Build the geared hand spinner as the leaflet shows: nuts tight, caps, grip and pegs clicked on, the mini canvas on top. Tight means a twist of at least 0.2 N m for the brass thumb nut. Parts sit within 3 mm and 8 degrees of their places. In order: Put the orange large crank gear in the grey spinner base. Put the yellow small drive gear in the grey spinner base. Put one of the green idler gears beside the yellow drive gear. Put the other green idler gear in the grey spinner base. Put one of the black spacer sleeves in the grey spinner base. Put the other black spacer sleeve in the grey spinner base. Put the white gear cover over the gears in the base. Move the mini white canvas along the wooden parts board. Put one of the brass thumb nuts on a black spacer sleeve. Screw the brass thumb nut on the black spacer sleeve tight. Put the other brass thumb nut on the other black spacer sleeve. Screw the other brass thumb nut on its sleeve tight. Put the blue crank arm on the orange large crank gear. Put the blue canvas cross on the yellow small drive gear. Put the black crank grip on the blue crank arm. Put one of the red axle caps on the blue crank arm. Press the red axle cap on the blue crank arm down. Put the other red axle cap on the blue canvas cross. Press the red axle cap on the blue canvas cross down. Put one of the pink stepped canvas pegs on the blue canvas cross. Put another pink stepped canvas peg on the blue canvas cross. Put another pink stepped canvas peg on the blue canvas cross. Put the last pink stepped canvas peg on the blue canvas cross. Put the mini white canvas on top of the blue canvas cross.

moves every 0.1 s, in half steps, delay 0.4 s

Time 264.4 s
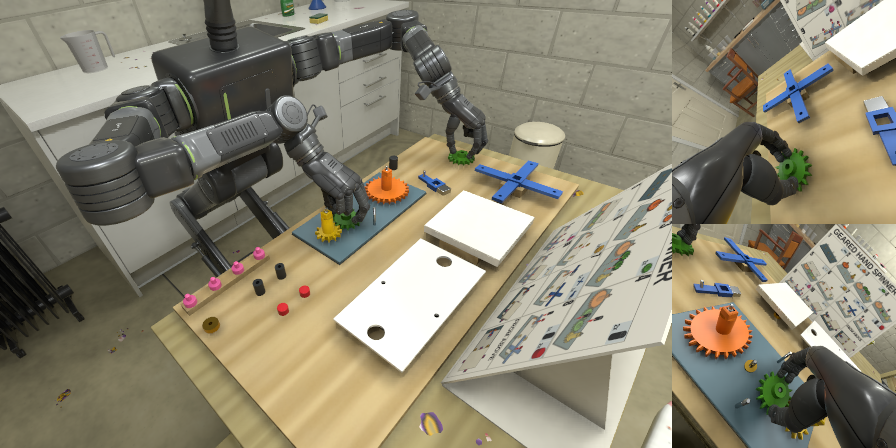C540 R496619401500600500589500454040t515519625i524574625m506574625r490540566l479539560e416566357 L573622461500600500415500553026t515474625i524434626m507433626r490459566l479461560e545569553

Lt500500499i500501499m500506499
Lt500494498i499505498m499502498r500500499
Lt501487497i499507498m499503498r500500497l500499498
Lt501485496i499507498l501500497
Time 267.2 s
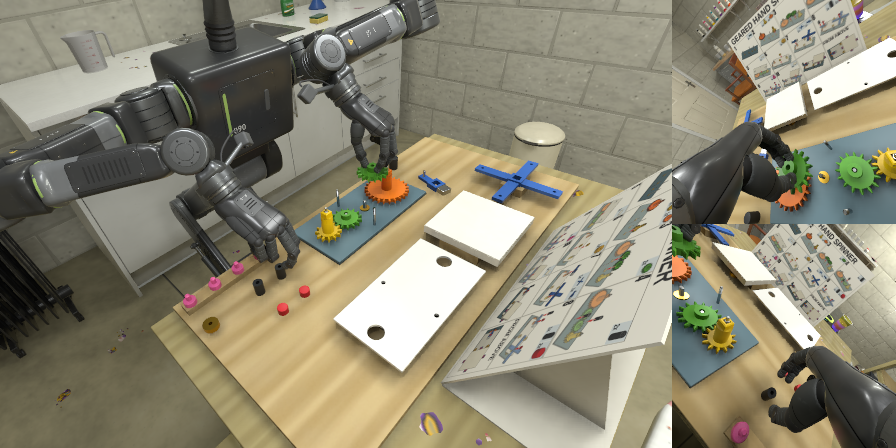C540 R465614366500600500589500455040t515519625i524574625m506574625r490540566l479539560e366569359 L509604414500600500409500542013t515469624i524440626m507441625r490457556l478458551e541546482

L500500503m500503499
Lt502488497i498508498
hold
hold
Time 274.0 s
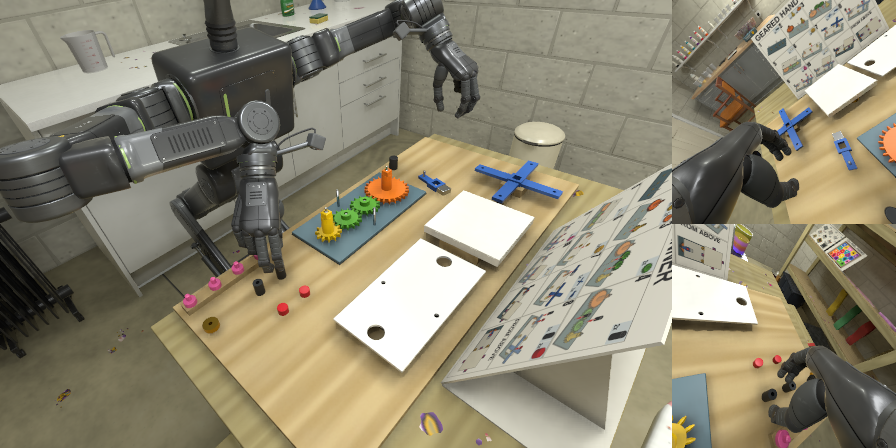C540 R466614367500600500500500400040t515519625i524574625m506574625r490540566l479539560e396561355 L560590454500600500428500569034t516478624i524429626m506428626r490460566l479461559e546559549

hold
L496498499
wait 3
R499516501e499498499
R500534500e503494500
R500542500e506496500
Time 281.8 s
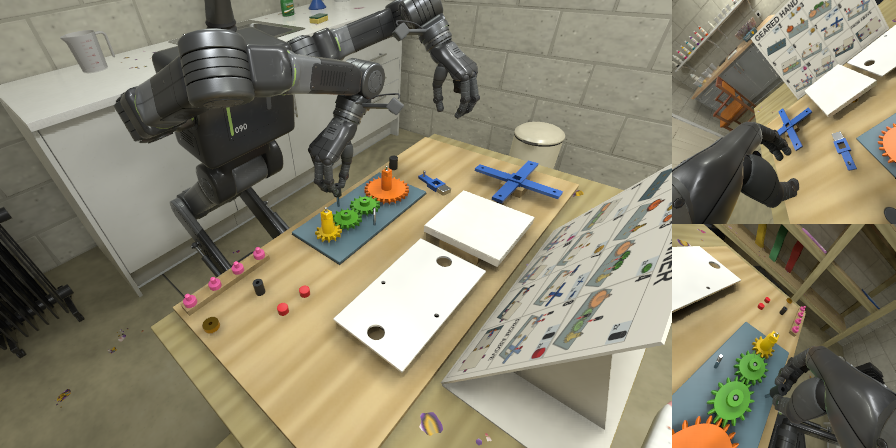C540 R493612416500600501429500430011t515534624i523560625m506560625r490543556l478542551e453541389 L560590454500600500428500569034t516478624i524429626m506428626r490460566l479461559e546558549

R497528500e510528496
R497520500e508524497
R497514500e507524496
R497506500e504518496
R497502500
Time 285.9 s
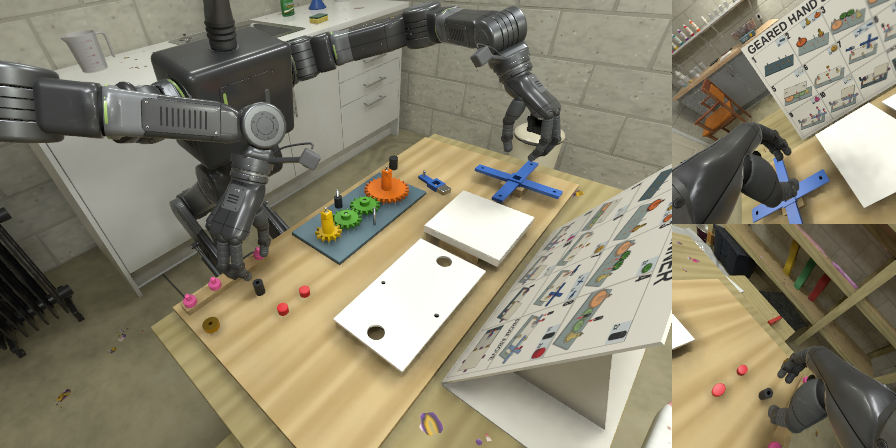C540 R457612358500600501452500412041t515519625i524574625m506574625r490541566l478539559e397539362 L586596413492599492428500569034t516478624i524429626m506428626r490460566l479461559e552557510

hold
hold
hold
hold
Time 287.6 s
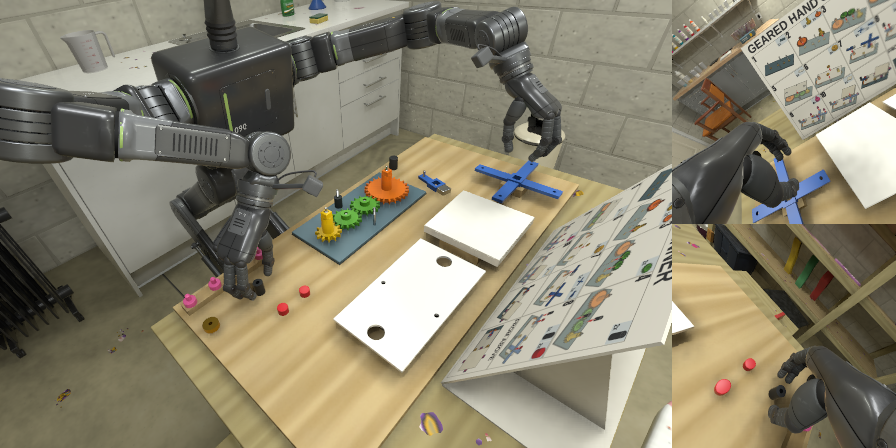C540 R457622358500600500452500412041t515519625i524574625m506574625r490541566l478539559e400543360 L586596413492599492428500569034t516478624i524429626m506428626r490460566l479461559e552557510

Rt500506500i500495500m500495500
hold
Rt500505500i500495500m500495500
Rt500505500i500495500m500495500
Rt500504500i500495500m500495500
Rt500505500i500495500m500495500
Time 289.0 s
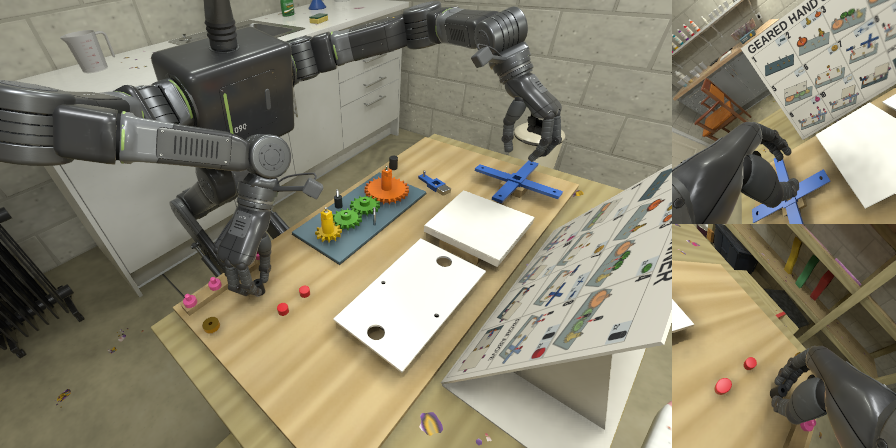C540 R457622358500600500452500412012t515532625i524559626m506560626r490541566l478539559e400543360 L586596413492599492428500569034t516478624i524429626m506428626r490460566l479461559e552557510

Rt501513496i499494498r500500497
Rm500494498r500500497l501501498
Rl500500498
Rr500500497l500500498
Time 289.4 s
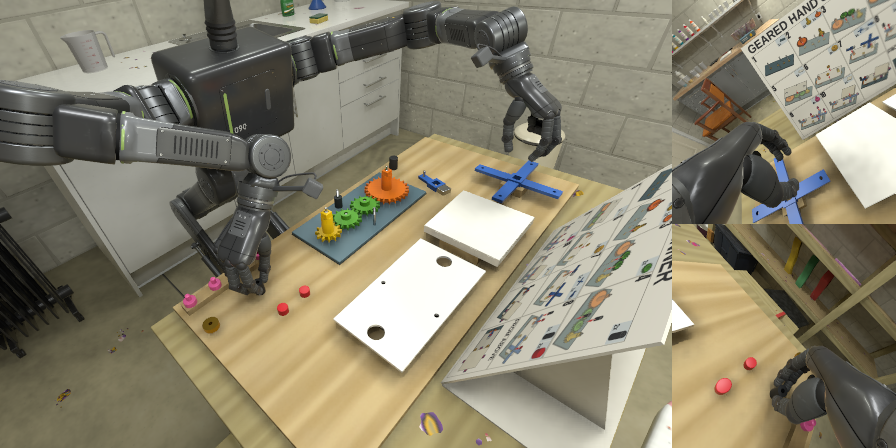C540 R457622358500600500452500412010t515534624i524558625m506559625r490541564l478540558e400543360 L586596413492599492428500569034t516478624i524429626m506428626r490460566l479461559e552557510

hold
R499494501r500500497l500501498
R504476504
R514456511
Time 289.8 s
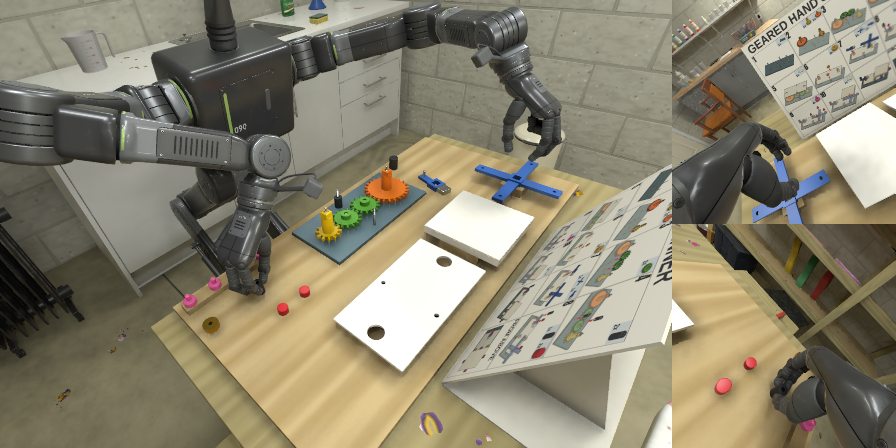C540 R457622358500600500452500412009t516535624i524558625m506559625r491540561l479540555e400543360 L586596413492599492428500569034t516478624i524429626m506428626r490460566l479461559e552557510

R538442529m499493497r499501498l500501498e535466518
R561444549e567462526
R581454563
R591464567m500494497r500502499
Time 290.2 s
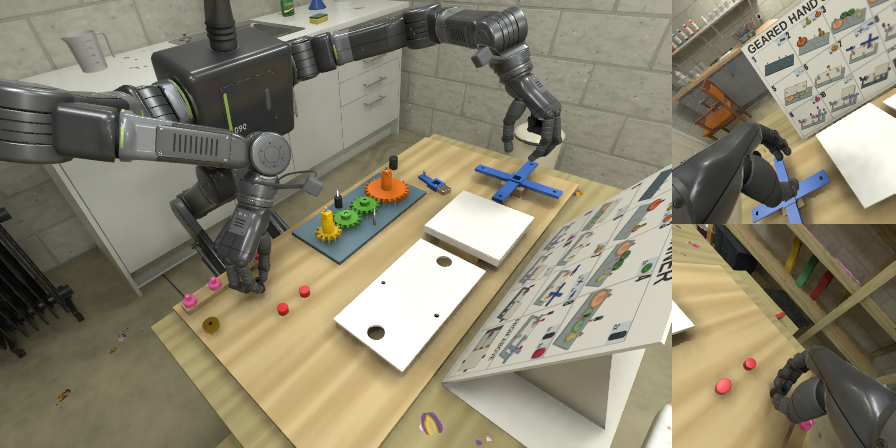C540 R458618358500600500452500412009t516535624i524558625m506559625r491540558l479541553e400542361 L586596413492599492428500569034t516478624i524429626m506428626r490460566l479461559e552557510

R594472570
R592474571
R592476571e598486554
R592476571e595474571
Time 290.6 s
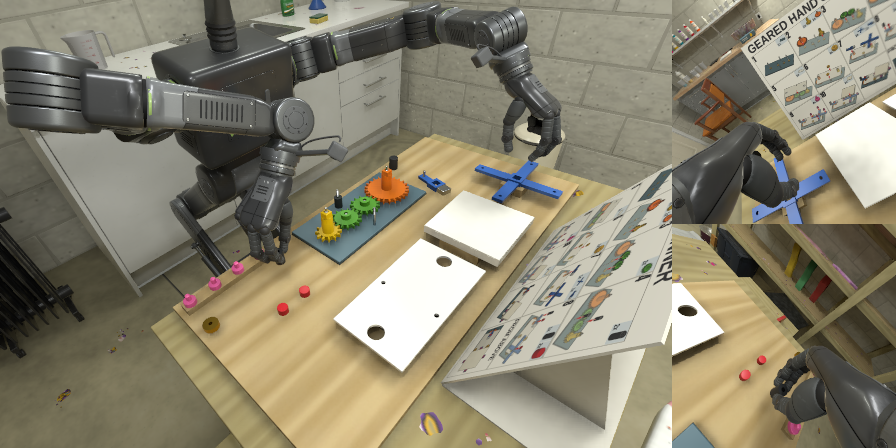C540 R472610368500600500452500412009t516535624i524558625m506558625r490542556l478542551e415536366 L586596413492599492428500569034t516478624i524429626m506428626r490460566l479461559e552558510

R594476570e590480574
R592480569e585494573
R590488566i498493498
R581498560e577530556
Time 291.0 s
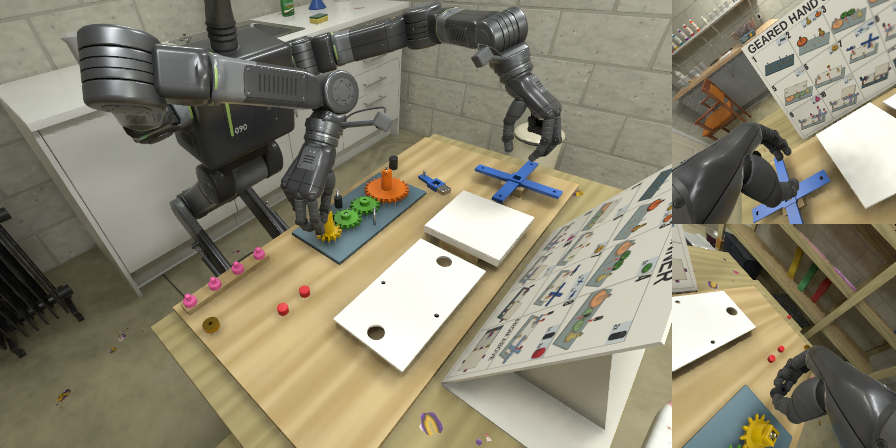C540 R490605382499600500452500412009t516535624i524558625m506558625r490543556l478542551e433533377 L586596413492599492428500569034t516478624i524429626m506428626r490460566l479461559e552557510

R555514543e557546528
R531524525e537550505
R509522508e517536494
Re506514497
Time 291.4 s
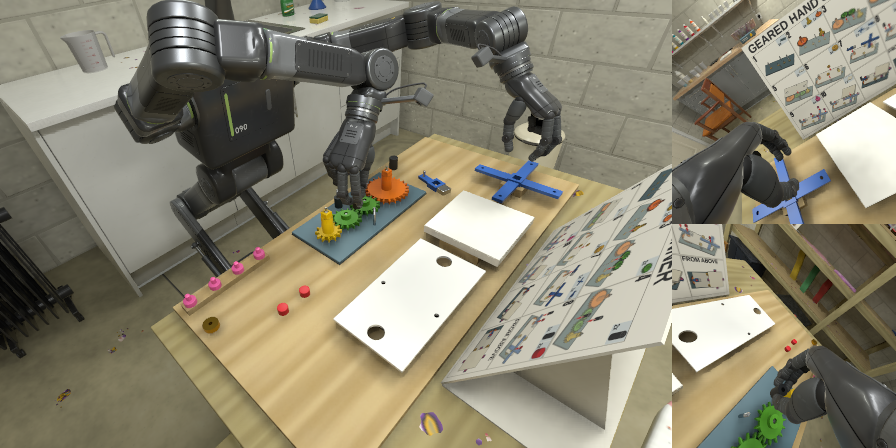C540 R507603394499600500452500412009t516535624i524558626m506558625r490543556l478542551e449534390 L587596413492599492428500569034t516478624i524429626m506428626r490460566l479461559e552557510

R497500500
hold
hold
hold
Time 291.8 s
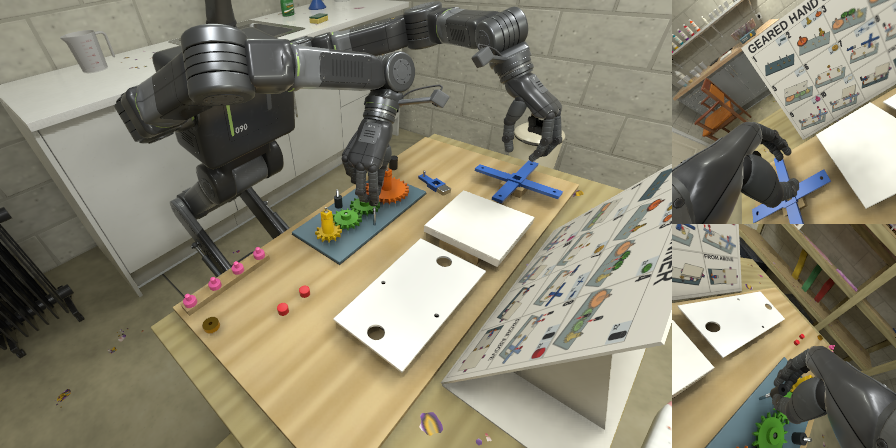C540 R511607398499600500452500412009t516535624i524558626m506558625r490543556l478542551e454540390 L586596413492599492428500569034t516478624i524429626m506428626r490460566l479461559e552558510

hold
hold
hold
hold
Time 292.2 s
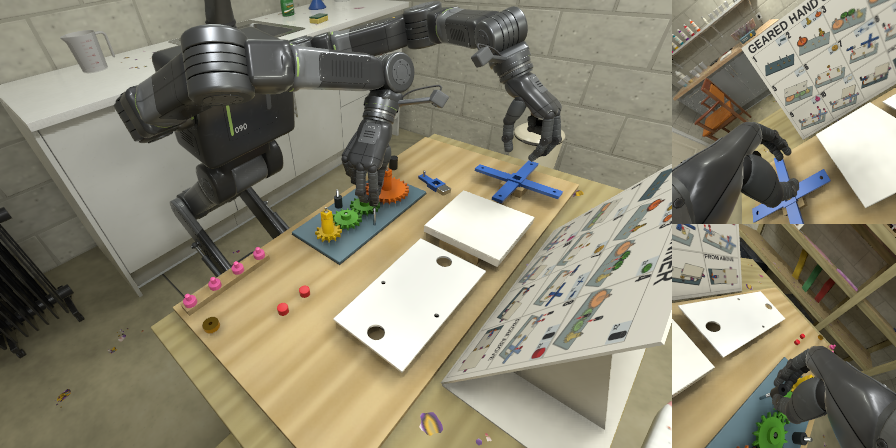C540 R512607398500600500452500412009t516535624i524558626m506558625r490543556l478542551e454540390 L587596413492599492428500569034t516478624i524429626m506428626r490460566l479461559e552557510

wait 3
R497500500
R499502499500498497500e501512493
R499506499e504520490
R499510499
R497512500
R497510500499502499500
R497510500
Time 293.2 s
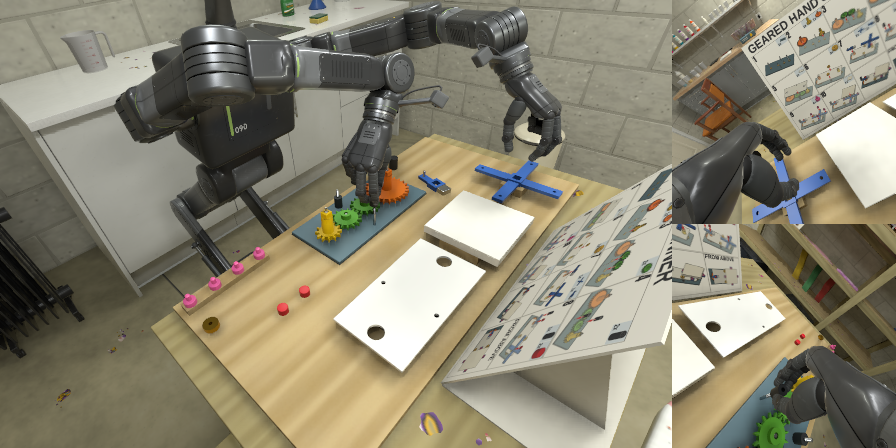C540 R512607398501600500453500412009t516535624i524558626m506558625r490543556l478542551e454542389 L586596413492599492428500569034t516478624i524429626m506428626r490460566l479461559e552557510

R497510500e504514496
R497512500e504522493
R497510500e504516496
R497508500e503512497
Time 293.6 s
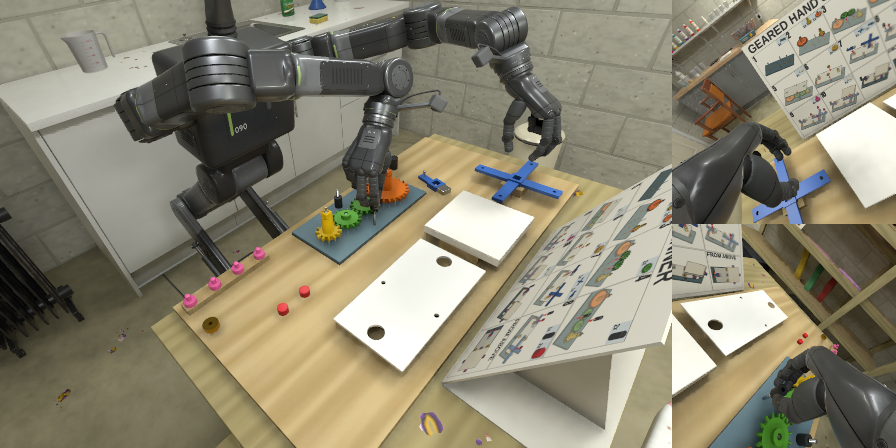C540 R512609397501600500452500412009t516535624i524558626m506558625r490543556l478542551e454543389 L586596413492599492428500569034t516478624i524429626m506428626r490460566l479461559e552557510

Re503506500
hold
hold
hold
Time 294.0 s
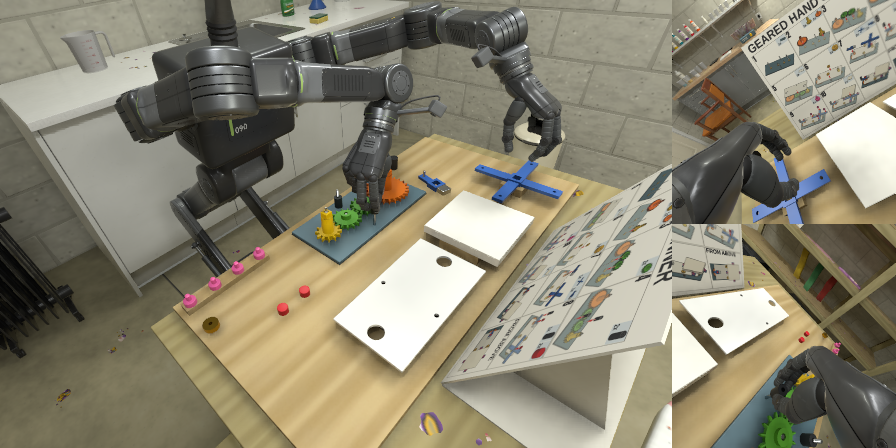C540 R512612397501600499452500412009t516535624i524558626m506558625r490543556l478542551e455546388 L586596413492599492428500569034t516478624i524429626m506428626r490460566l479461559e552557510

R497512500t500511497i498492497m500495498
R497526500
R497534500
R499528501
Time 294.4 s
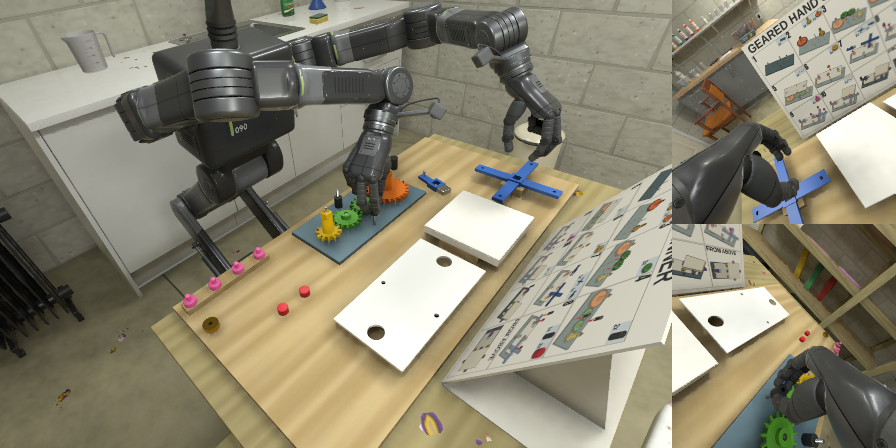C540 R512612397501600499452500412009t516535624i524558626m506558625r490543556l478542551e455546387 L586596413492599492428500569034t516478624i524429626m506428626r490460566l479461559e552557510

R497520500
R497514500e504520496
hold
R497502500
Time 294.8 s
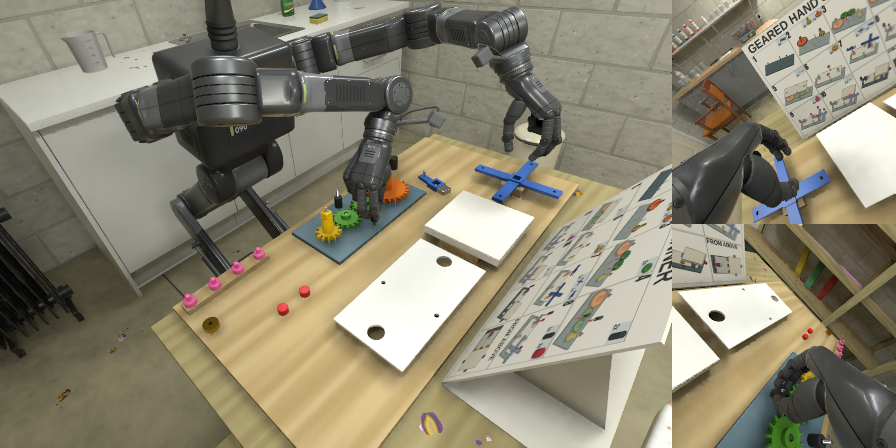C540 R512618397501600499452500412009t515534624i524557625m506558625r490543556l478542551e456549387 L587596413492599492428500569034t516478624i524429626m506428626r490460566l479461559e552557510

hold
hold
hold
Rt501506498i499497498m500498499
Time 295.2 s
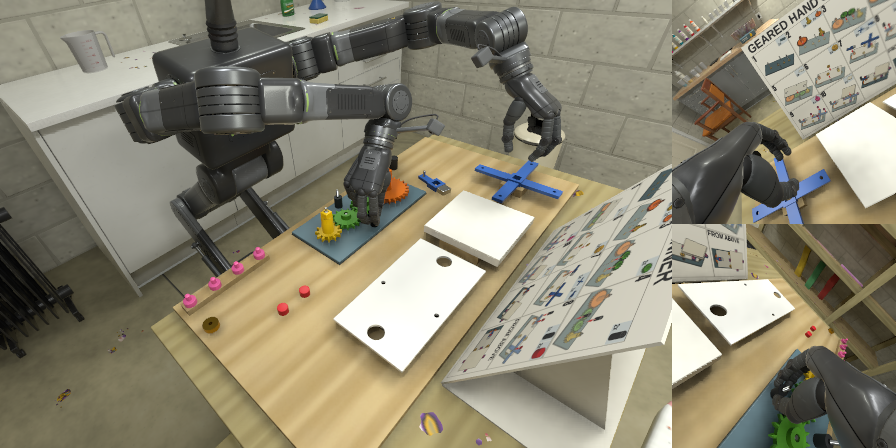C540 R512620397501600499452500412009t515534624i524557625m506558625r490543556l478542551e456552386 L586596413492599492428500569034t516478624i524429626m506428626r490460566l479461559e552558510

R497498500t500499500i500499500m500499500
Ri500501500m500501500
Rt500499500i500502500m500502500
Rt500498500i500502500m500503500
Rt500497500i500503500m500503500
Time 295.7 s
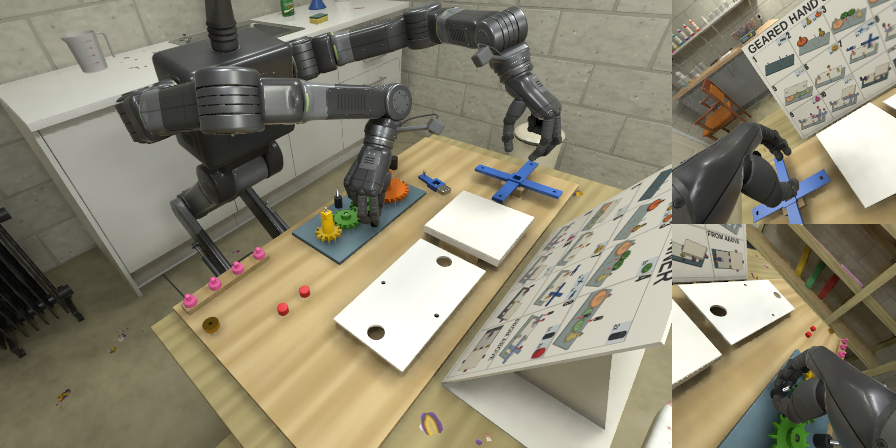C540 R512620397501600499452500412010t515534624i523558625m506558625r490543556l478542551e456552386 L586596413492599492428500569034t516478624i524429626m506428626r490460566l479461559e552558510

Rt500492500i500510500m500508500r500499504l500499503
Rm500508500
Rr500497504l501498506
Rr500499505
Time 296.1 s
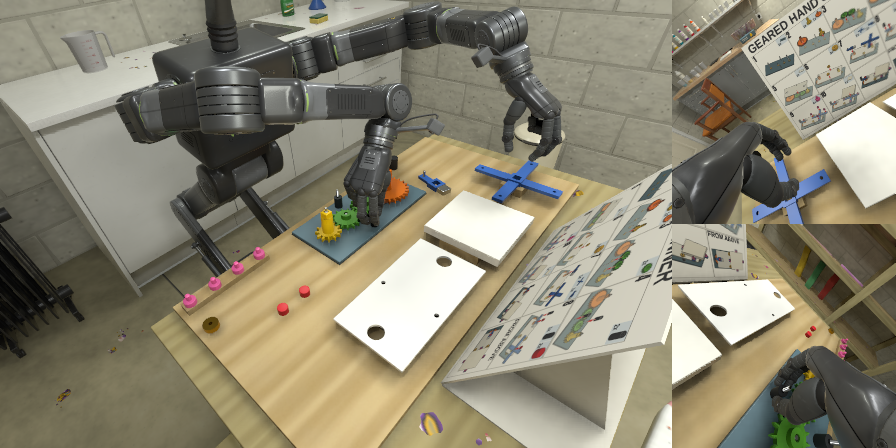C540 R512620397501600499452500412015t515531624i524560625m506561625r490543556l478542551e456552386 L586596413492599492428500569034t516478624i524429626m506428626r490460566l479461559e552558510

Rr500499505l500500503
Rr500500504l500500502
R497484500500498500500l500500502e497482506
R496460499501494499500e489456509
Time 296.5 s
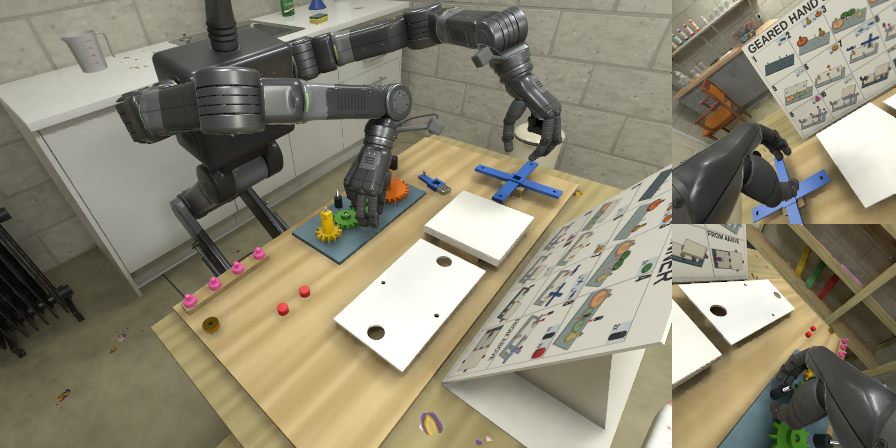C540 R512620397501600499452500412030t515524624i524569625m506569625r490540561l479540556e456552386 L586596413492599492428500569034t516478624i524429626m506428626r490460566l479461559e552558510

R493436482501484496500r500500501 L489498492
R487424451501472493500 L474500478
R480436418501460490500 L453508456
R477456390503450486500 L437512438500500500500
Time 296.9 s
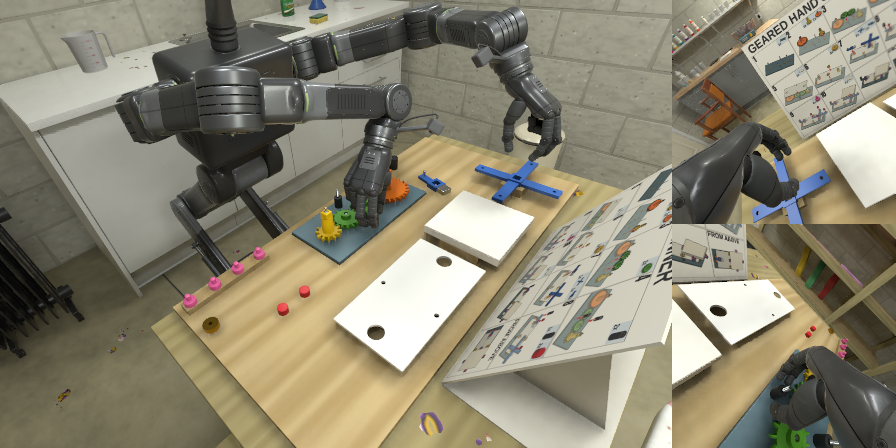C540 R512619397501600499453500412031t515524624i524570625m506569625r490540565l478539559e455548387 L586596413492599492428500569034t516478624i524429626m506428626r490460566l479461559e552558510

R475476380501444484500 L426514427e490498442
R474490381501440484500 L422514423e485496435
R474494384501440484500e375530425 L420514421e481496428
R475498388503440483500 L422514423e477496424
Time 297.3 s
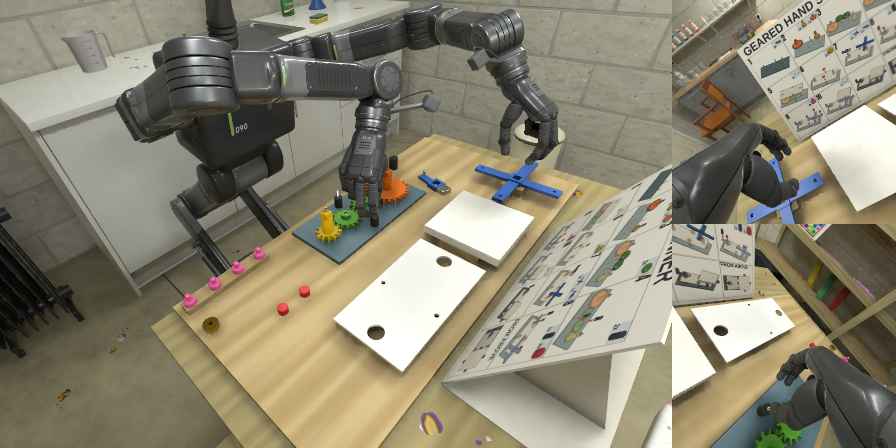C540 R510606387506600501471503404031t515524624i524570625m506569625r490540566l478539559e441540378 L582597408492599492428500569034t516478624i524429626m506428626r490460566l479461559e551557505

R475498386503440483500 L420516421e473500422
R477498384503440483500 L420518421e468502421
R477500381503440483500 L425522426e467510422
R477502379503442483500 L430528431e466514430
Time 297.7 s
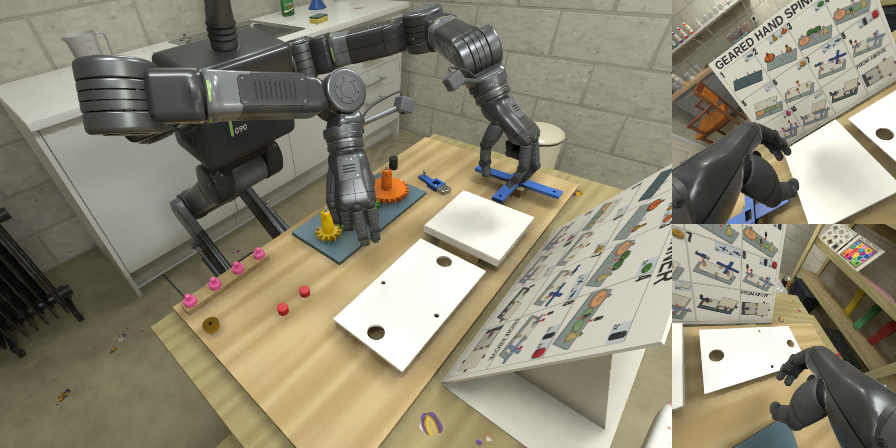C540 R506605365514599507509506401031t515524624i524570625m506569625r490540566l478539559e418544364 L567600393492599492428500569034t516478624i524429626m506428626r490460566l479461559e548557492

R478506380500446483500 L447534448e471516444
R479510384501454484500 L467538468
R484522405500464489500 L486530489
R491532441501478493500 L497516500
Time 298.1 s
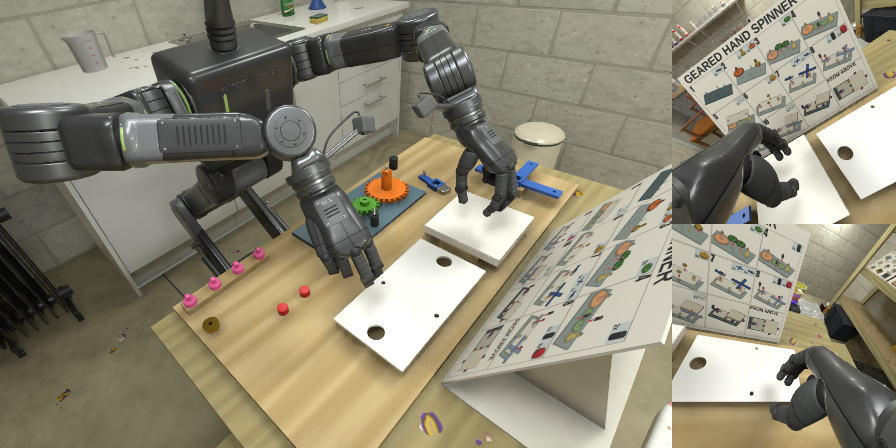C540 R502605343520597516547505412031t515524624i524570625m506569625r490540566l478539559e399553357 L553605378492599492428500569034t516478624i524429626m506428626r490460566l479461559e542557478

R497532475
R497518494499496499500
hold
R500496503499500499500
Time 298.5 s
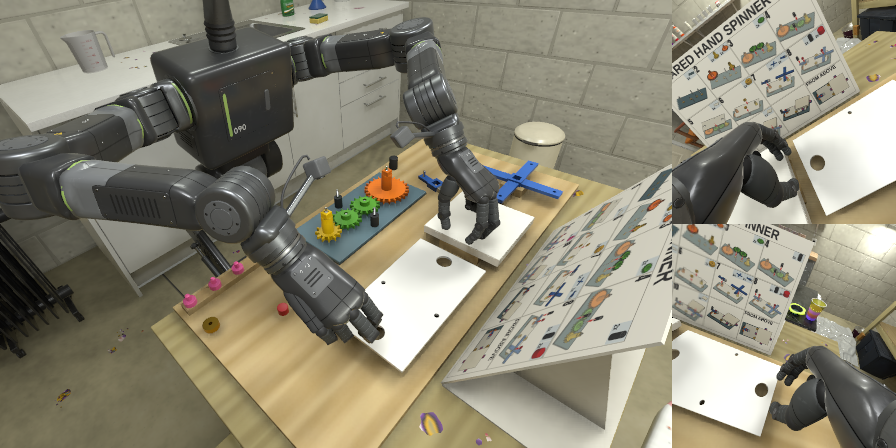C540 R499608323522595523570501429031t515524624i524570625m506569625r490540566l478539559e396562355 L547611372492599492428500569034t516478624i524429626m506428626r490460566l479461559e540560473

hold
hold
R500498503
hold
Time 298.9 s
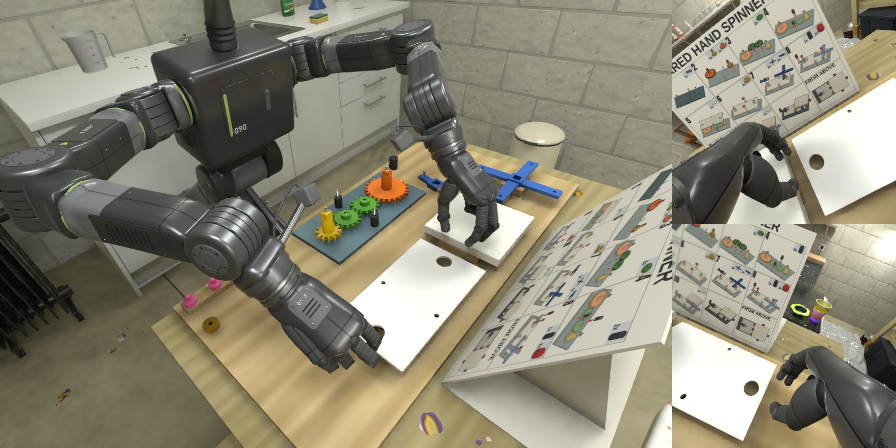C540 R498611321522595523573500431031t515524624i524570625m506569625r490540566l478539559e395564355 L547611372492599492428500569034t516478624i524429626m506428626r490460566l479461559e540560473

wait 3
R503496506 L501496504
hold
R501496507
hold
hold
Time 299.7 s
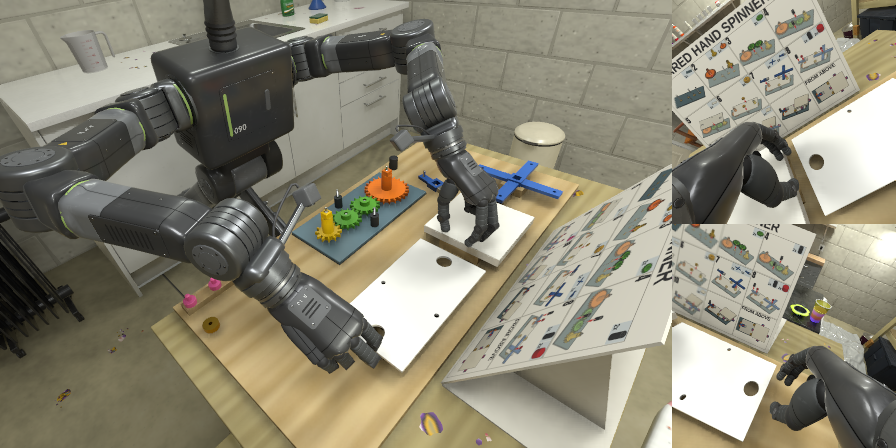C540 R498612321523595523572500431031t515524624i524570625m506569625r490540566l478539559e396564355 L547611372492599492428500569034t516478624i524429626m506428626r490460566l479461559e540560473

hold
Lt499501500i499498500
Lt499507501i498491501m500507497
Lt499519501i496479501m499522480
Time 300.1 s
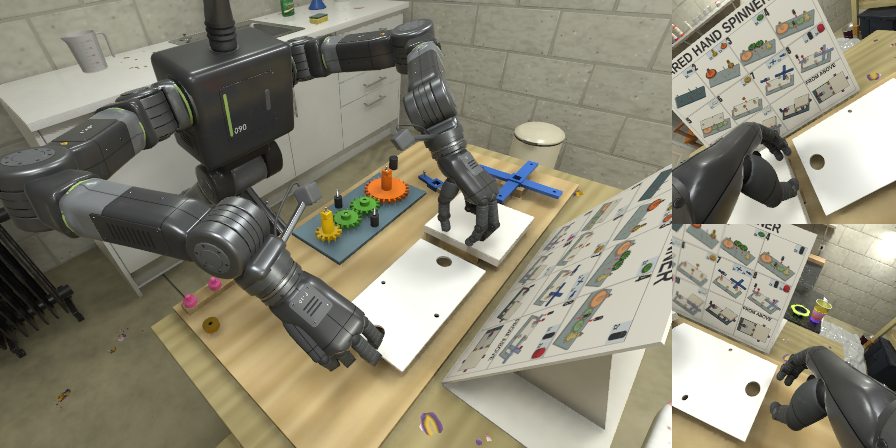C540 R499611321523595523572500431031t515524624i524570625m506569625r490540566l478539559e396564355 L547611372492599492428500569034t516478624i524429626m506428626r490460566l479461559e540560473

Lt500528500i495472499m500528460
Lt500526498i494476497m500519459
Lt500517497i495487496m501505472
Li497496498m501500488
Lm500500495
